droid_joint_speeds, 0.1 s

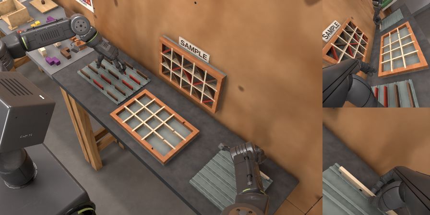R joints 99 44 -123 84 66 -38 57, 639 -258 26, 0 0 -100, 100 2 0, 2, tips 13 33 104, 18 48 104, 3 47 102, -9 33 55, -17 33 50. L joints 88 70 -85 89 115 -66 -45, 528 330 143, 0 0 -100, -50 86 0, 81, tips 13 11 103, 20 -89 104, 6 -90 105, -8 -33 56, -18 -33 50. Torso joints 705. Base. Camera 41 -435 995, 45 45 -78, 71 -70 0

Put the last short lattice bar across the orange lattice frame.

[0.09, 0.02, 0.02, 0.05, 0.08, -0.07, -0.06, 1.00, 0.000, 0.000, 0.000, 0.000, 0.000, 0.000, 0.000, 0.000, 0.000, 0.000, 0.000, 0.000, 0.000, 0.000, 0.000, 0.00, 0.00, 0.00, 0.00, 0.00, 0.00, 0.00, 0.00, 0.000, 0.000, 0.000, 0.000, 0.000, 0.000, 0.000, 0.000, 0.000, 0.000, 0.000, 0.000, 0.000, 0.000, 0.000, 0.000, 0.000, 0.000, 0.00]
